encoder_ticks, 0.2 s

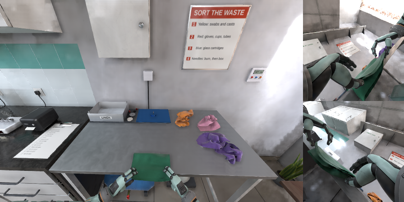R joints -10 24 -34 108 15 11 -8, 374 -65 14, 70 47 -54, 44 31 84, 23, tips 13 22 105, 17 57 105, 4 58 105. L joints 32 58 -88 110 63 58 -50, 355 99 22, 60 -62 -51, -36 37 -86, 38, tips 13 -14 105, 18 -65 106, 3 -64 106. Torso joints 333. Base. Head 2 27. Camera 106 3 599, 87 2 -49, 3 -100 0
1940,2317,1660,3281,2215,2173,1961,23,13,22,105,17,57,105,4,58,105,2407,2702,1046,3298,2765,2705,1479,38,13,-14,105,18,-65,106,3,-64,106,333,0,0,2048,2065,2356

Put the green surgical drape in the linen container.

1937,2319,1659,3280,2213,2177,1960,16,13,25,105,17,53,105,4,55,105,2399,2703,1045,3295,2741,2722,1487,47,13,-10,105,18,-68,106,3,-68,106,333,0,0,2048,2065,2356
